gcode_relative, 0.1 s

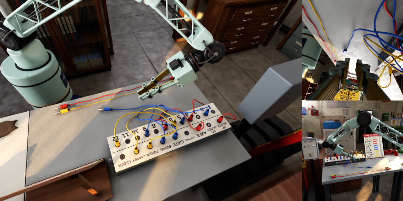R 536 -544 131, -82 9 -56, -9 -100 -3, 19. Base. Camera 361 -997 700, 27 56 -79, 93 -38 5

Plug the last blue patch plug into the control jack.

G91 G1 X-19.1 Y6.1 Z-11.4 A-0.4 B1.2 C-3.5 S19.0
